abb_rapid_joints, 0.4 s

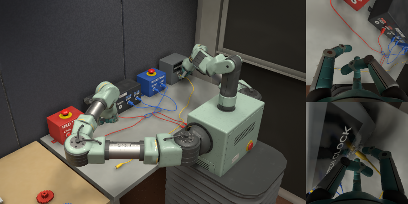R joints 99 18 120 45 73 69 -89, 681 -566 57, 54 0 -84, -84 -1 -54, 34, tips 0 29 102, 20 12 146, -19 12 147. L joints 93 53 -76 120 111 -96 -114, 517 193 166, 43 -25 -87, 75 -44 50, 34, tips 0 -29 102, 20 -12 147, -20 -11 146. Torso joints 275. Base. Camera -485 952 1027, 58 -62 -53, -73 -69 1
T_ROB_R: MoveAbsJ [99.2,18.0,119.8,45.3,72.9,69.4,-89.5], vmax, fine, tool0;
T_ROB_R: g_MoveTo 33.6;
T_ROB_R: Set_thumb [0.0,28.6,102.4];
T_ROB_R: Set_index [19.9,11.6,146.1];
T_ROB_R: Set_middle [-19.5,11.6,146.5];
T_ROB_L: MoveAbsJ [93.3,53.0,-75.6,119.8,110.7,-95.6,-113.9], vmax, fine, tool0;
T_ROB_L: g_MoveTo 33.7;
T_ROB_L: Set_thumb [0.0,-28.9,102.1];
T_ROB_L: Set_index [19.9,-11.6,146.5];
T_ROB_L: Set_middle [-19.9,-11.0,146.3];
Set_torso [275.0];
Set_base [0.0,0.0,0.0];

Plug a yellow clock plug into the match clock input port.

T_ROB_R: MoveAbsJ [100.1,17.2,119.7,48.8,71.8,70.5,-91.6], vmax, fine, tool0;
T_ROB_R: g_MoveTo 33.4;
T_ROB_R: Set_index [20.5,11.3,146.3];
T_ROB_R: Set_middle [-19.5,11.7,146.5];
T_ROB_L: g_MoveTo 34.1;
T_ROB_L: Set_thumb [0.0,-28.8,102.2];
T_ROB_L: Set_index [20.6,-11.0,145.9];
T_ROB_L: Set_middle [-20.6,-11.0,146.2];
Set_base [0.1,0.0,0.0];
